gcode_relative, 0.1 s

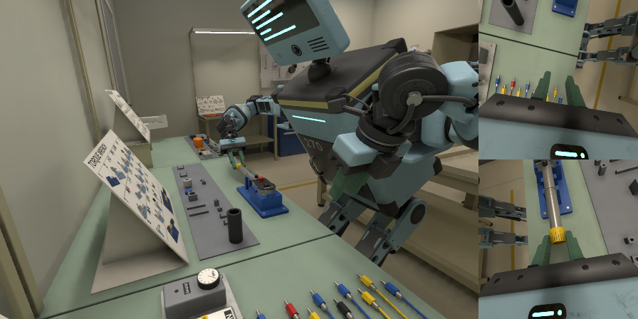R 329 -249 61, 0 70 -71, 100 0 0, 30. L 315 319 174, 0 -46 -89, -100 0 0, 30. Base. Camera 631 651 368, -31 -91 -28, -94 34 -6

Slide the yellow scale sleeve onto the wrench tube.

T1 G91 G1 X0.0 Y5.8 Z0.0 A0.0 B0.0 C0.0 S0.0
